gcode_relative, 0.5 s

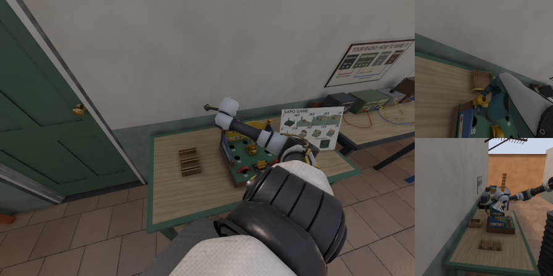R 409 -579 232, 0 1 -100, 53 -85 0, 12, tips 15 27 124, 15 64 125, 6 45 62, -11 43 56, -22 42 51. Base. Head -46 46. Camera 48 -64 772, 48 -50 -72, -72 -70 0

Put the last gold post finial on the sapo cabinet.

G91 G1 X-0.8 Y-0.5 Z-11.5 A-0.3 B-0.3 C0.0 S0.0
